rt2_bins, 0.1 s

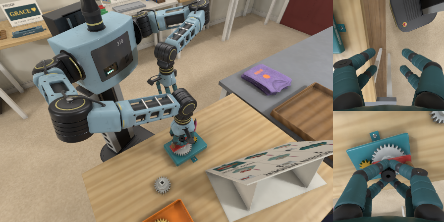R 495 -65 916, 1 2 -100, -60 -80 -2, 0, tips 19 -4 130, 19 7 130, -19 6 132, -19 -5 131. L 319 85 955, 0 0 -100, -92 39 0, 46, tips 19 31 131, 19 -31 131, -19 -31 131, -19 31 131. Base. Camera 677 -405 1531, -39 53 -75, 82 57 -3

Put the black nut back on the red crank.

0 128 128 128 129 129 83 254 128 128 128 128 128 128 128 128 128 128 128 128 128 128 128 128 128 128 149 128 128 128 128 128 128 128 128 128 128 128 128 128 128 128
